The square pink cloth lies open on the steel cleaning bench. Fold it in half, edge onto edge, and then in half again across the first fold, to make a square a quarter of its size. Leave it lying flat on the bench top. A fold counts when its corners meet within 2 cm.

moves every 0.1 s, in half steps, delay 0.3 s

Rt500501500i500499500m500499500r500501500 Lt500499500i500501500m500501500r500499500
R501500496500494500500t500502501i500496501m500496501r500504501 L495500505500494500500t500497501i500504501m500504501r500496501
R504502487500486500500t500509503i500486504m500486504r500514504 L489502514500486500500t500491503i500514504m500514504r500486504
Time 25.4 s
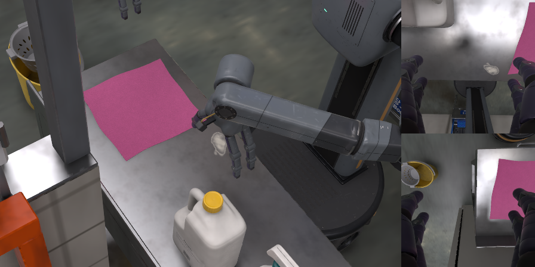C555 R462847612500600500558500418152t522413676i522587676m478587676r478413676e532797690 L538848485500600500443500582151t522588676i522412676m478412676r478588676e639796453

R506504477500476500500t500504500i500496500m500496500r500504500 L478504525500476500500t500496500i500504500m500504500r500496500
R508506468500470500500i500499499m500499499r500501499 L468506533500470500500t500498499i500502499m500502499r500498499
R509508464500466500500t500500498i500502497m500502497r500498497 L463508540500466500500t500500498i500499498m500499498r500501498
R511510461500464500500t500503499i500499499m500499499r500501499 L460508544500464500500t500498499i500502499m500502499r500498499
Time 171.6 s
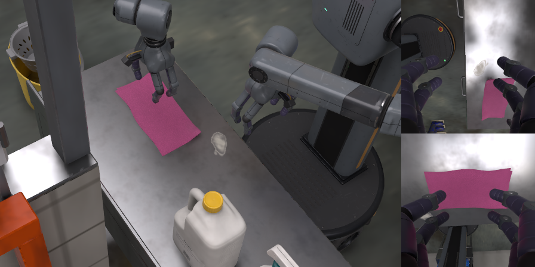C555 R494869545500600500446500584074t522453676i522546676m478546676r478454676e512808650 L565854512500600499416499446099t522559676i522441676m478441676r478559676e652779453

R511578506
R507570503
R504558501
R502542502
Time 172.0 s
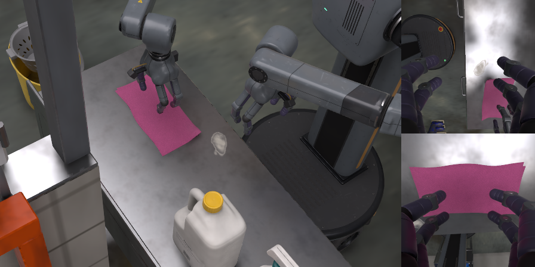C555 R497886547500600500446500584074t522453676i522547676m478546676r478454676e512813651 L565854513500600499416499446099t522559676i522441676m478441676r478559676e652779453

R500528502 L502500500
R500514500
hold
hold
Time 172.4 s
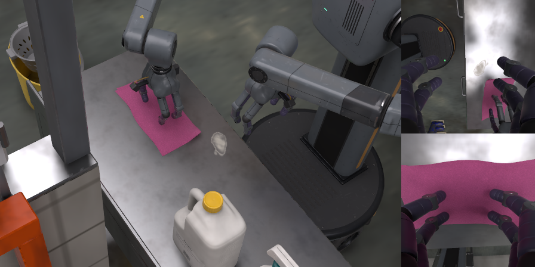C555 R498897547500600500446500584074t522453676i522547676m478546676r478454676e513817651 L565854512500600499416499446099t522559676i522441676m478441676r478559676e652779453

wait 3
R500502500
R500506500
hold
R500504500
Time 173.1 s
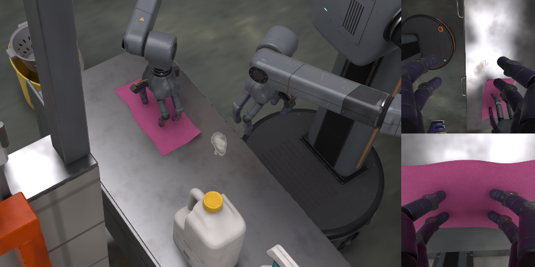C555 R498898547500600500446500584074t522453676i522547676m478546676r478454676e513817651 L565854512500600499416499446099t522559676i522441676m478441676r478559676e652779453

R502504500
R502506500
R500506500
R500508502
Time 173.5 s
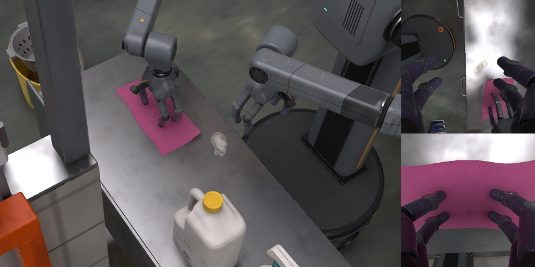C555 R498899547500600500446500584074t522453676i522547676m478546676r478454676e513817651 L565854512500600499416499446099t522559676i522441676m478441676r478559676e652779453

Ri500499500
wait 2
Rt500505500i500495500m500495500r500505500
hold
Rt500505500i500495500m500495500
Rt500505500i500495500m500495500r500505500
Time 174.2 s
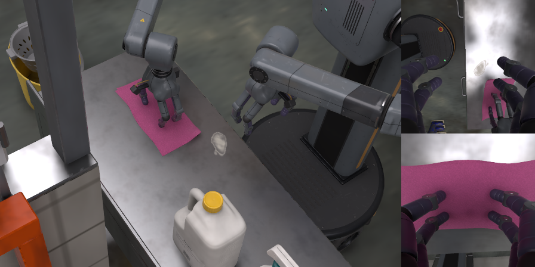C555 R498899547500600500446500584073t522454676i522546676m478546676r478454676e513817651 L565854512500600499416499446099t522559676i522441676m478441676r478559676e652779453

Rt500505500i500495500m500495500r500505500
R500508500t500505500i500495500m500495500r500505500
Rt500505500i500495500m500495500r500505500
Rt500505500i500495500r500505500
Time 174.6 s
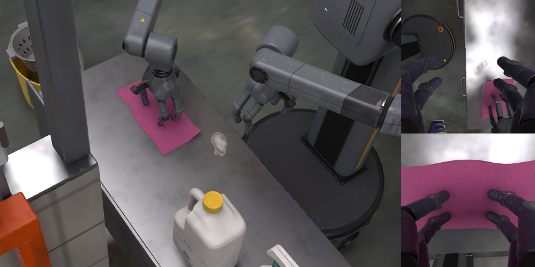C555 R498899547500600500446500584061t522461676i522541676m478541676r478459676e513817651 L565854512500600499416499446099t522559676i522441676m478441676r478559676e652779453

Rt500505500m500496500r500504500
Rt500505500i500496500m500496500r500504500
Rt500505500i500495500m500496500r500504500
R500510502t500505500m500496500r500504500
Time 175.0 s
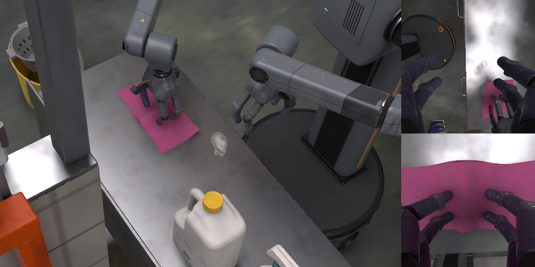C555 R498899547500600500446500584052t522467676i522538676m478537675r478464676e513817651 L565854512500600499416499446099t522559676i522441676m478441676r478559676e652779453

R500510502500500500500t500505500i500496500m500496500r500504500
Rt500505500i500496500m500496500r500504500
Rt500504500i500496500m500496500r500504500
Rt500504500i500496500m500496500r500504500
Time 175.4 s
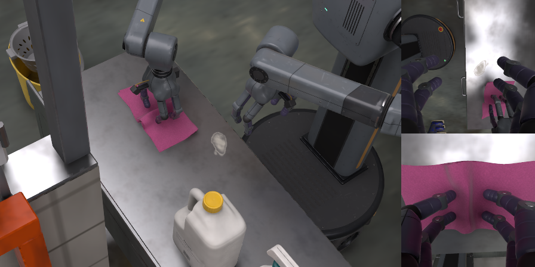C555 R498899547499600500446500584043t522472676i522535676m478534675r478468675e513817651 L565854512500600499416499446099t522559676i522441676m478441676r478559676e652779453

R500508502t500504500i500496500m500496500r500504500
Rt500504500i500496500r500504500
Rt500504501i500496501m500496501r500504501
Rt500504501i500496501r500503501
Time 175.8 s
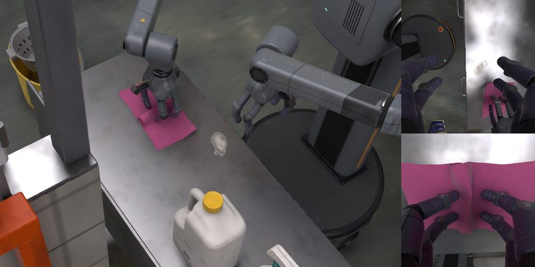C555 R498899547499600500446500584034t522478675i522531676m478531675r478473675e513817651 L565854512500600499416499446099t522559676i522441676m478441676r478559676e652779453

R500510500t500504500i500496500m500496500r500504500
R500510500t500505500i500495500m500495500r500505500
Rt500505500i500495500m500495500
R500508502t500505500i500495500m500495500r500504500 L498500500502500500500
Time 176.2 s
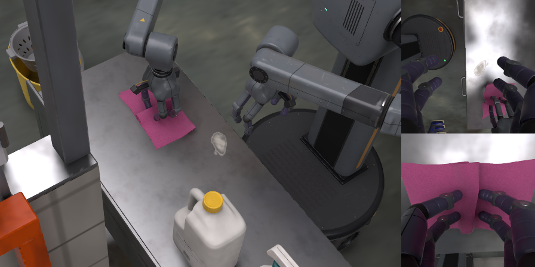C555 R498899547499600500446500584024t522483676i522526676m478528676r478477676e513817651 L565854512500600499416499446099t522559676i522441676m478441676r478559676e652779453

Rt500505500i500495500m500495500r500504500
Rt500506500i500495500m500495500r500504500
Rt500506499i500499499m500495500r500504500
Rt500501499i500499499m500495500r500504500
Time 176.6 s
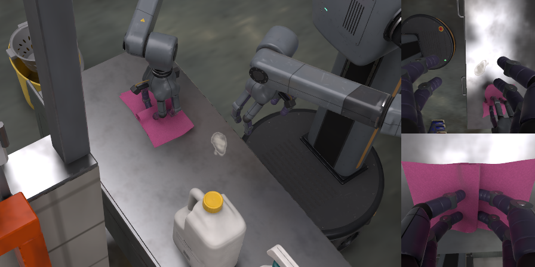C555 R498899547499600500446500584016t522488676i522523676m478523676r478482676e513817651 L565854513500600500416500446099t522559676i522441676m478441676r478559676e652779453

Rm500495500r500504500
Rm500495500r500505500
Rm500499500
Rr500506500
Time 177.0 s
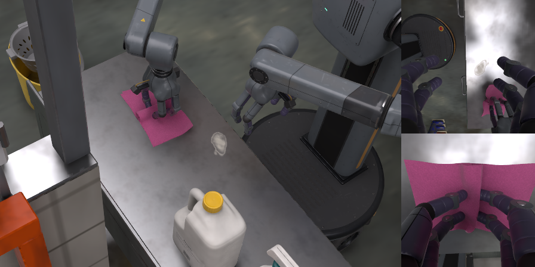C555 R498899547499600500446500584014t522490676i522523676m478519676r478485676e513817651 L565854513500600500416500446099t522559676i522441676m478441676r478559676e652779453

Rt500505498i500493498m500491497r500508497
Rt500514494i500479493m500477491r500521490
Rt500522488i500468485m500466483r500532482
Rt500522488i500468484m500466482r500533481
R498510502
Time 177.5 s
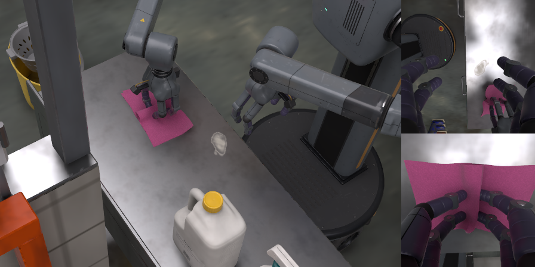C555 R498899547500600500446500584010t522492675i522520675m478518676r478488676e513817651 L565854512500600500416500446099t522559676i522441676m478441676r478559676e652779453

Rr500529483
hold
hold
Rt501514492i500476489m500474487r500523487
Rt501490500i500498498m500498497r500498498
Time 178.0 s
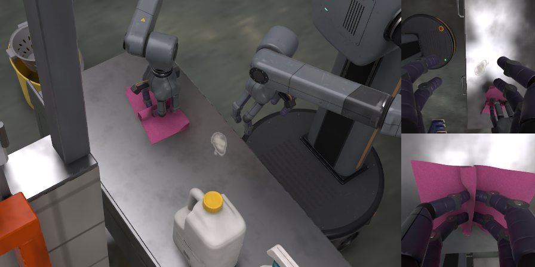C555 R498899547499600500446500584001t521496673i522516674m478513674r478493673e513817651 L565854513500600500416500446099t522559676i522441676m478441676r478559676e652779453

Rt501466503i500525502m500527502r500468503
Rt501460503i500535502m500538502r500460503
Rt500464502i500536502m500537502r500459502
Rt500472499i500526500m500528500r500469499
Rt500481498i500517499m500519499r500478498
Rt500490499i500512500r500485499
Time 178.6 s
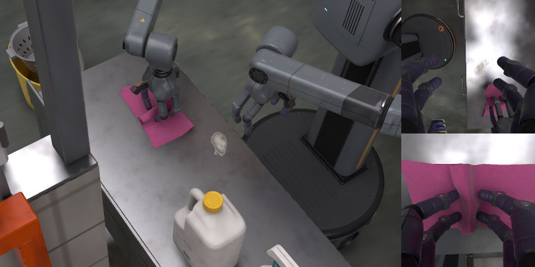C555 R498899547499600500446500584059t522462676i522540675m478538676r478464676e513817651 L565854513500600500416500446099t522559676i522441676m478441676r478559676e652779453

Rt500504501i500507500r500491499
Rt500509501i500503500m500507500r500493499
Rt500509501i500501501m500504501r500494500
R500508500t500508500i500488501m500487501r500512501
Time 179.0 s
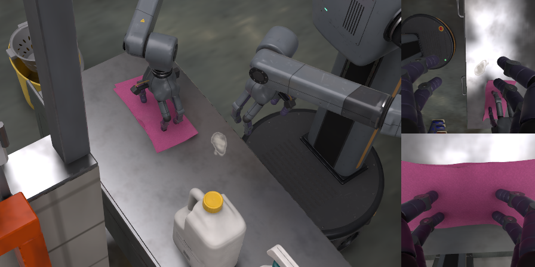C555 R498900547500600500446500584100t522439675i522558675m478555675r478444675e513817651 L565854512500600500416500446099t522559676i522441676m478441676r478559676e652779453

Rt500517499i500471498m500468498r500533499
Rt500526495i500457492m500454492r500546492
Rt500523496i500466493m500465493r500534493
Rt500515498i500483497m500483497r500517497
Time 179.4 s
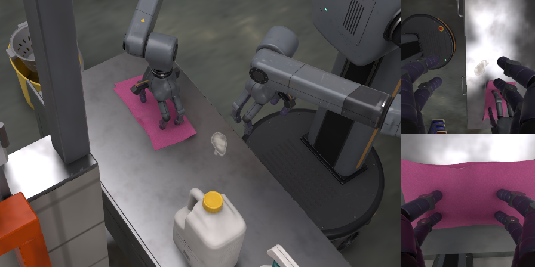C555 R498900547499600500446499584084t522450676i522554676m478554675r478447675e513817651 L565854513500600500416500446099t522559676i522441676m478441676r478559676e652779453

Rt500506501i500498502m500497502r500503502
R500502502t500502503i500503504m500502504r500498504
Rt500499502i500504503m500503503r500497503
Rt500499502i500503503r500497503
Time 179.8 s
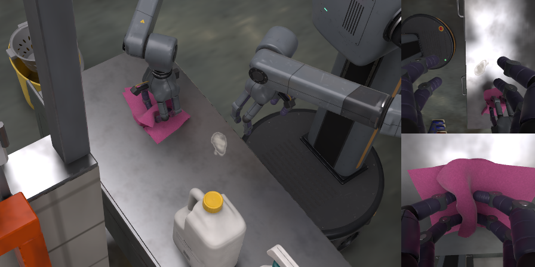C555 R498900547500600500446500584021t522477672i522516670m478516670r478484670e513818651 L565854513500600500416500446099t522559676i522441676m478441676r478559676e652779453

Ri500502502m500502502
Ri500503502m500503502r500497502
Rt500499501
hold
Rt500499501m500503501
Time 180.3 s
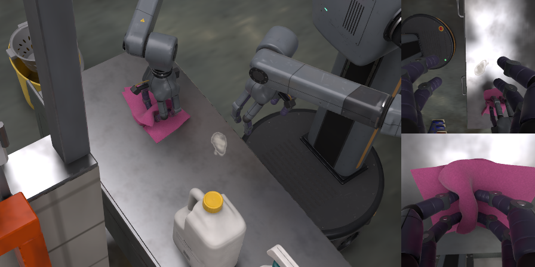C555 R498900547500600499446500584024t522477674i522520674m478519674r478482674e513817651 L565854513500600500416500446099t522559676i522441676m478441676r478559676e652779453

R500506502i500503501
R500504502
R500504500m500502501
R500504500r500498501
R500502500
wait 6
Rm500501501r500498501
R499504504t500498501i500502501m500502501r500497501
R497504507t500495501i500505501m500506501r500493501
R495504507t500494501i500507501m500508501r500491501
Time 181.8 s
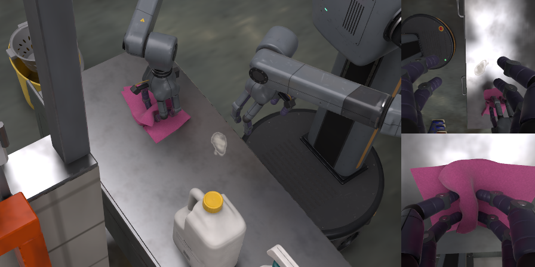C555 R498899547500600500446500584027t522477675i522523675m478521675r478480675e513817651 L565854513500600500416500446099t522559676i522441676m478441676r478559676e652779453

R495504507t500496500
R495504507t500492500i500509500m500510500r500490500
R495504505t500494500
R495502505t500491500i500511500m500512500r500488500
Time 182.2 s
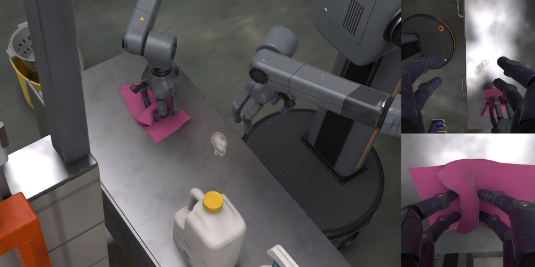C555 R497899548500600500446500584037t522472676i522528676m478527676r478473676e513817652 L565854513500600500416500446099t522559676i522441676m478441676r478559676e652779453

R495502507t500492499i500509500m500510500r500489500
R497502507t500491499i500510500m500511500r500488500
R497502507t500494500i500511500m500511500r500489500
R495502507t500498501i500509500m500509500r500491500
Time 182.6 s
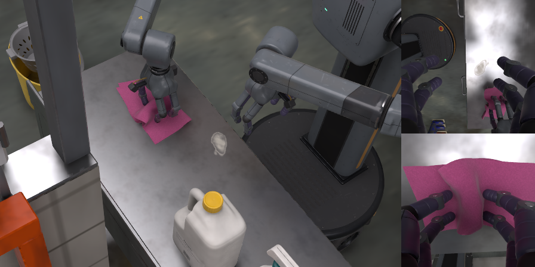C555 R496899550500600500446500584057t522462676i522538676m478538676r478462675e513817653 L565854513500600500416500446099t522559676i522441676m478441676r478559676e652779453

R495502507t500498501i500509500m500509500r500491500
R497504505
R497504505m500503500r500497500
R495502507t500504499i500496500m500496500r500504500
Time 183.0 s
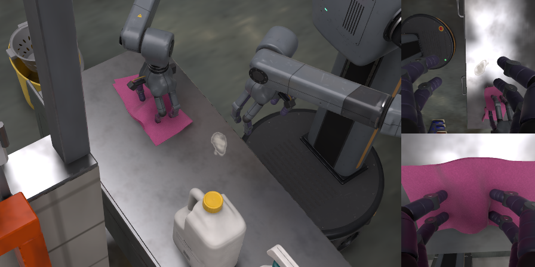C555 R495899551500600500446500584073t522456676i522548676m478549675r478451675e514817654 L565854513500600500416500446099t522559676i522441676m478441676r478559676e652779453

Rt500510498i500486499m500486499r500514499
Rt500515498i500478498m500478498r500523498
R498502502t500514498i500479497m500479497r500522497
Ri500487499m500487499r500513499
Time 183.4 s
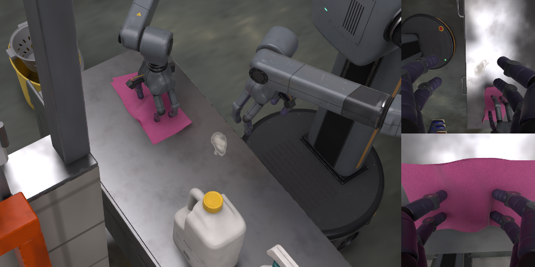C555 R494899552500600500446500584068t522459675i522546675m478547675r478453675e514817655 L565854513500600500416500446099t522559676i522441676m478441676r478559676e652779453

R500500500t500506500
Rt500502501i500500501m500500501r500499501
Ri500502502m500502502r500498502
Rt500501501
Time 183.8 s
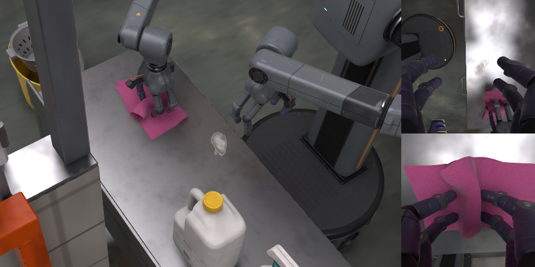C555 R494900552500600500446500584034t522473674i522527673m478527673r478473673e514817655 L565854513500600500416500446099t522559676i522441676m478441676r478559676e652779453

Rt500500501
Rr500499501
hold
Rt500501500
R500502502493500495500t500500501i500501500
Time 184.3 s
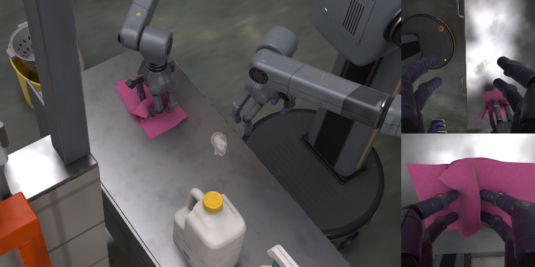C555 R494899552500600500446500584035t522474675i522528675m478529675r478471675e514817655 L565854513500600500416500446099t522559676i522441676m478441676r478559676e652779453

R498500502486500490500t500497501i500502501m500501501r500498501
R497500505481500487500t500495501m500501501
R495502507481498485500i500502501m500502501
R494504511481498485500i500502501
R489504518481498485500i500503501
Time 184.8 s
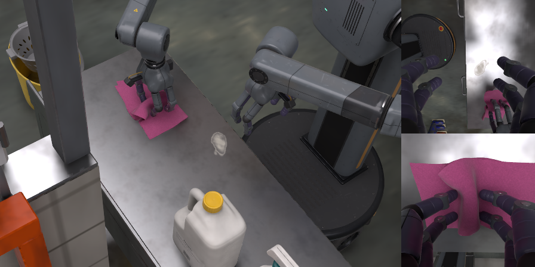C555 R494899552505600492446510584038t522472676i522529676m478529675r478470676e515817660 L565854513500600500416500446099t522559676i522441676m478441676r478559676e652779453

R487506525481496485500i500504501m500503501
R485508529481494485500i500505501m500504501
R486512531486496490500i500506502m500505502
R485514529495496495500i500508502m500506502
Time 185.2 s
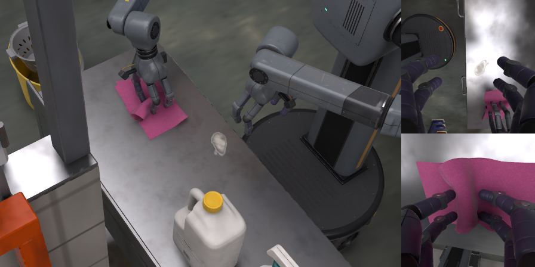C555 R493898555516596478446527580038t522470676i522527675m478528675r478470676e519818668 L565854512500600500416500446099t522559676i522441676m478441676r478559676e652779453

R487514529500494498500i500509502m500508502
R485516529500494498500i500511503m500510503
R485516529500494498500i500512503m500511503
R487516529i500513503m500512503 L498500500
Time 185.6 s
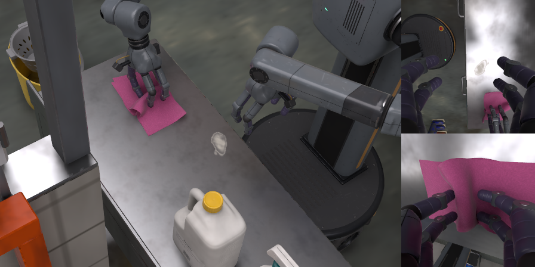C555 R490898560520594473444534576037t522470676i522525674m478526675r478470676e521818672 L565854513500600500416500446099t522559676i522441676m478441676r478559676e652779453

R490516524502496498500i500514503m500513503
R493516518i500515504m500514504
R496516511m500515504
Ri500516504
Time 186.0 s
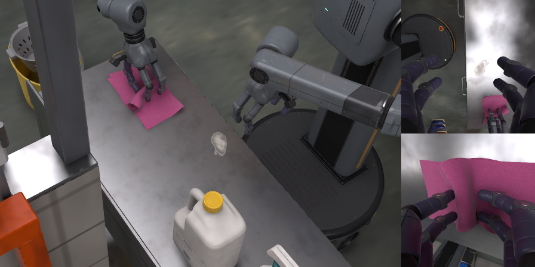C555 R488898566522594474441534573037t522470676i522526674m478526675r478470676e522818675 L565854513500600500416500446099t522559676i522441676m478441676r478559676e652779453

Ri500516503m500515503
Ri500516503m500515503
Ri500516503m500515503
Ri500516503m500515503
Ri500516503m500515503 L494502501t500497500i500503500m500503500r500497500
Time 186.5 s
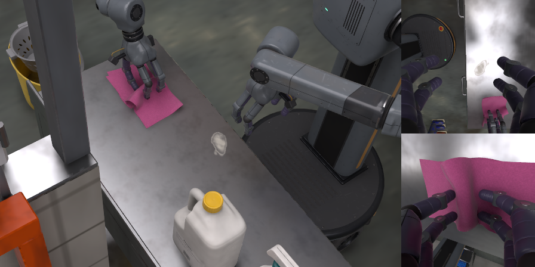C555 R487897566522594474441534573040t522470676i522529675m478529676r478470676e522817675 L565854512500600500416500446099t522559676i522441676m478441676r478559676e652779453

Rm500515503 L482504510t500494500i500507500m500506500r500493500
R499518506i500516503 L467506517t500496500i500504500m500503500r500497500
R497516507m500515503 L452510526498500498500t500497500i500503500m500504500r500497500
L439512532i500504500m500504500r500496500
R499516504 L430514536m500504500
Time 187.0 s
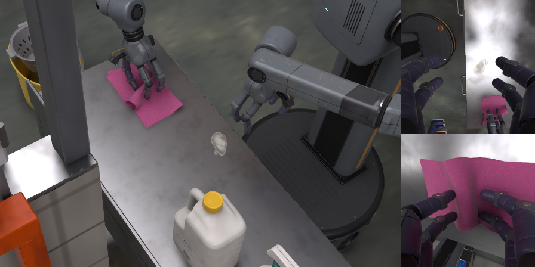C555 R487897566522594474441534573042t522470676i522531676m478530676r478470676e522817675 L563854514500600500416500446091t522555676i522445676m478444676r478555676e651779453

Ri500513503 L428516536500498500500t500496500i500505500m500505500r500495500
Rm500512502 L428520536t500496500i500504500m500505500r500495500e427496532
Ri500511503m500511502 L428522536t500495500i500505500m500505500r500495500
L428526536t500495500i500505500m500505500r500495500
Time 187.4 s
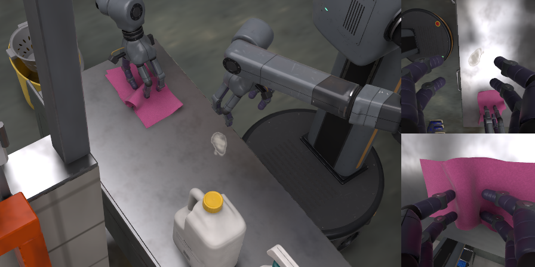C555 R487897567522594474441534573044t522470676i522533676m478533676r478470676e522817675 L548857522501600499416500445084t522553676i522449676m478449676r478551676e631778459

Ri500510503m500509502 L428530536498498502500t500495500i500505500m500505500r500495500
Ri500510502 L427534532t500495500i500505500m500505500r500495500
Ri500510502m500508502 L428538530t500495500i500505500m500505500r500495500
Ri500509502 L432542529t500495500i500505500m500505500r500495500
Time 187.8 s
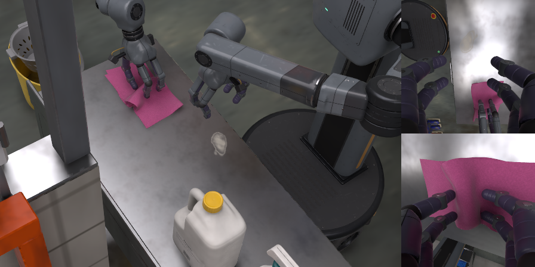C555 R487897567522594474441534573044t522470676i522533677m478533677r478470676e522817675 L533863530501600499417500445072t522546676i522455676m478455676r478545676e615780468

Rm500507502 L436546527t500496499i500505499m500506499r500495499
Rm500507501 L440552526498500500500t500488497i500518496m500518496r500482496
Ri500509502m500506501 L447556522498498500500t500495500i500505500m500505500r500495500
L457558519t500497501i500502501m500501501r500498501
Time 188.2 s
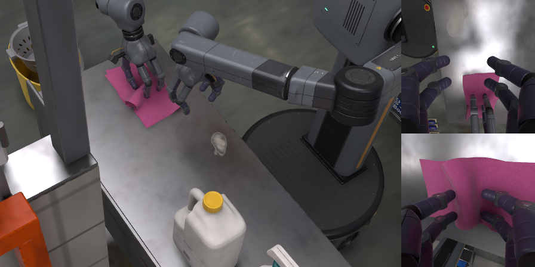C555 R487897567522594474441533573043t522470676i522532677m478533677r478470676e522817675 L518872537502600498417500444060t522540676i522460676m478461676r478539676e602785478

Ri500508502m500506501 L464556513t500498500i500503500m500503500r500497500
L473554509t500489498i500517496m500517496r500483496
L481552506t500496501i500504501m500504501r500496501
Ri500508502m500505502 L487546505498498500500t500498501i500499502m500499502r500501502
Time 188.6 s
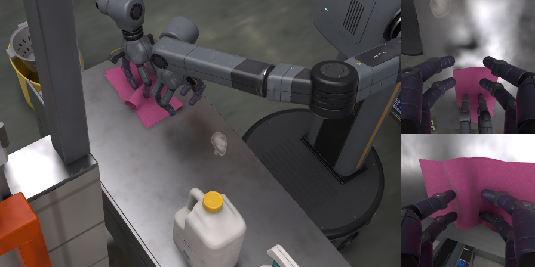C555 R487897567521594474441534573043t522470676i522531676m478532676r478470676e522817676 L509884542502600498417501444046t522533675i522468675m478468675r478532675e593793487

L489540504t500498500i500502500m500503500r500498500
L493536503t500489497i500516495m500516495r500484495
Ri500508501m500505501 L494528501t500496500i500504500m500503500r500497500
Rm500505501 L494522501t500498501i500498502r500502502
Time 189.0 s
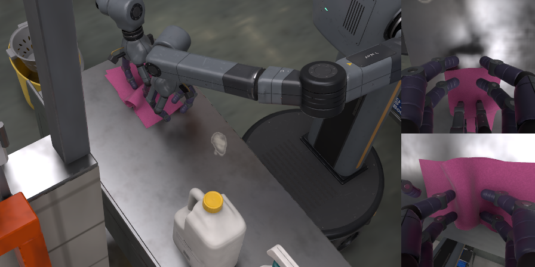C555 R487897567521594474441533574042t522470676i522531676m478532676r478470676e522817676 L506894544502600497418500443033t522527675i522475675m478475676r478525675e590799491

L496516501i500497502m500498502r500502502
L498508500t500496499i500507498m500507498r500493498
Ri500508502 L498502500500498500500t500499500i500501500m500501500r500498500
Rm500505502 Li500496501m500496501r500504501
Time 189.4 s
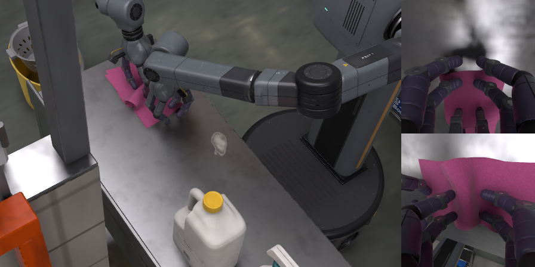C555 R487897567522594474441533573042t522470676i522531676m478531676r478470676e522817675 L505899544502600497418500443023t522522675i522480675m478480675r478520675e589801493

Rm500504502 Lt500502501i500494502m500494502r500506502
hold
hold
L498502498
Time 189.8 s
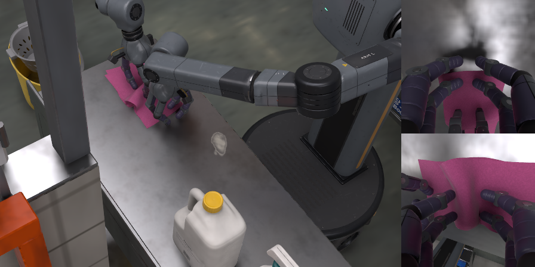C555 R487897567522594474441534573042t522470676i522531675m478531676r478470676e522817675 L505899544502600497418500442022t522521675i522480675m478480675r478520675e589801493

hold
Lr500502500
Ri500508503
hold
Lr500501501
R502512502 L498504498r500501501
R500510502 L498506498
R500506502 Lm500499500
Rm500504501
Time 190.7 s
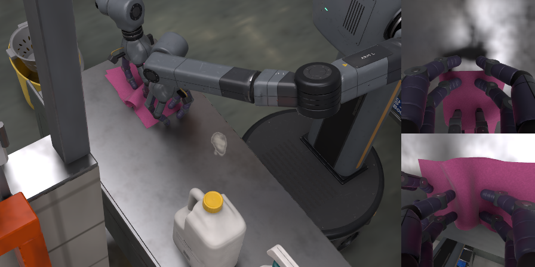C555 R487897567522594474441533573042t522470676i522531676m478531676r478470676e522817676 L504899544502600497418500442024t522522676i522479676m478479676r478522676e589802493

R499506504 Lm500499501r500502501
R496508509m500503500
R493510516i500506501m500502500 L500504500
R490510522 Lr500503501
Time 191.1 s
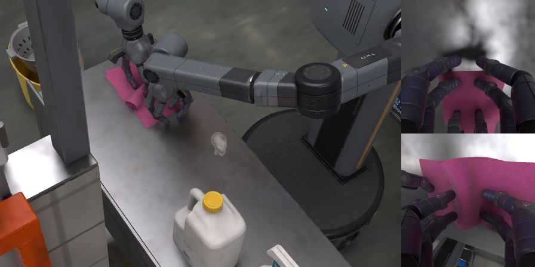C555 R487897567522594474441534573043t522470676i522532677m478532677r478470676e522817676 L504899544502600497418500442024t522522676i522479676m478478676r478521676e589802493

R488512525i500506501m500501500
R488512525
R488512523i500507501
R486512523
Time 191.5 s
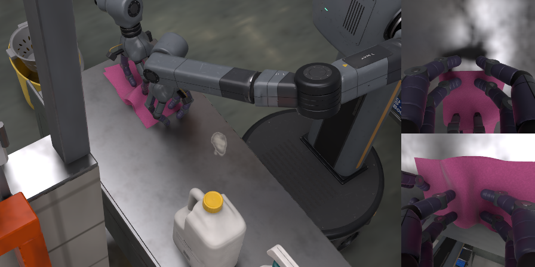C555 R485897571522594474441534573042t522470676i522530676m478531676r478470676e524817678 L504899544502600497418500442024t522522676i522479676m478479676r478521676e589802493

R487514525 L498502500m500498500
R489514527 L498504502r500503501
R491514528i500509502 L498504511
R494514530i500510503m500505502 L496504519
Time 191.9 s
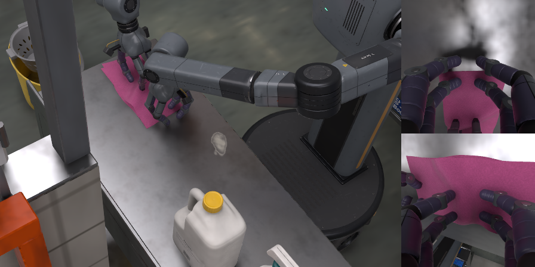C555 R482897575522594474441534573040t522470676i522529675m478529675r478470676e525816680 L504899544502600497418500442024t522522676i522479676m478479676r478521676e589802493

R494514532i500511503m500506502 L493504526
R494516532i500512503m500507502 L493504528
R496516529i500513503 L495506525
R495516525i500514503m500509503 L496506521
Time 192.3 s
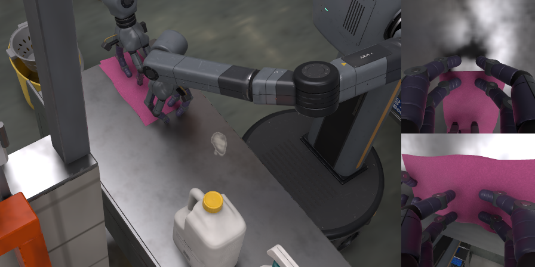C555 R481898581522594474441534573038t522470676i522527675m478528675r478470676e527815683 L504899547502600497418500442024t522522676i522479676m478478676r478522676e588802495

R496514519 L495506517
R497514517i500515503m500510503 L496506511
R498514513i500515503 L497506507m500499501r500501500
Ri500515503m500511503
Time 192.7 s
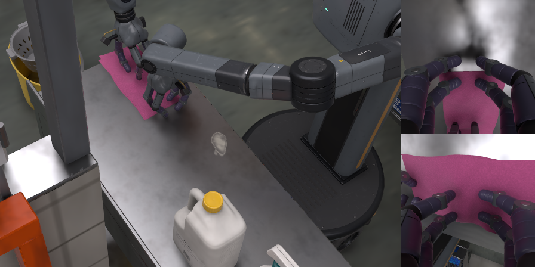C555 R480898585522594474441534573039t522470676i522528675m478528675r478470676e528814685 L503899552502600497418500442024t522522676i522479676m478478676r478522676e586803498

Ri500516503 Lr500501501
Rm500512502
Lm500498501
Ri500516503m500512502
R497514507 L500508500
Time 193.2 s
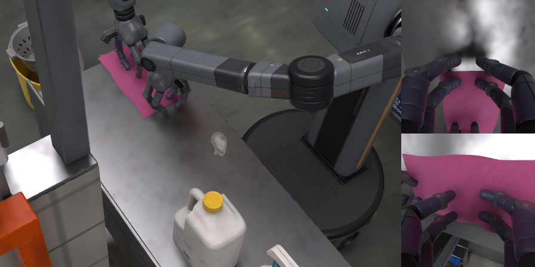C555 R480897586522594474441534573041t522470676i522530675m478529676r478470676e528814685 L503899553502600497418500442024t522522676i522479676m478479676r478522676e586803499

hold
R497512507m500511502
R496512509
R494514511i500515503
R492514514 Lr500501500
R490514514 Lr500501500
